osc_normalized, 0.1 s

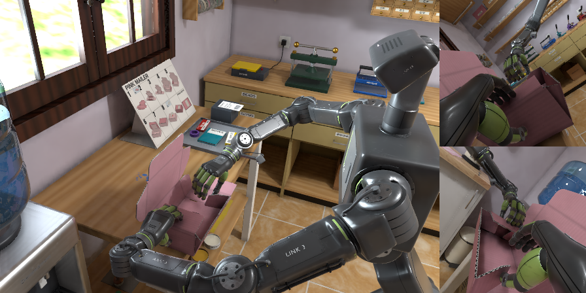R 483 -55 903, 19 46 -87, 33 80 50, 51, tips 13 14 124, 21 79 125, 4 80 125, -12 80 122, -27 82 109. L 534 117 892, -5 -66 -75, 9 75 -66, 56, tips 15 -12 124, 21 -82 125, 4 -82 125, -13 -82 122, -27 -84 110. Base. Camera 219 821 1644, 22 -83 -52, -96 -29 5

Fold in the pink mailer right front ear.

[-0.024, 0.044, -0.005, -0.005, -0.002, 0.029, -0.01, 0.000, 0.000, 0.000, 0.000, 0.000, 0.000, 0.000, 0.000, 0.000, 0.000, 0.000, 0.000, 0.000, 0.000, 0.000, 0.000, 0.000, 0.000, 0.000, 0.000, 0.000, 0.16, 0.000, 0.000, 0.000, -0.007, 0.004, 0.000, 0.000, 0.000, 0.000, 0.000, 0.000, 0.000, 0.000, 0.000, 0.000, 0.000, 0.000, 0.000]
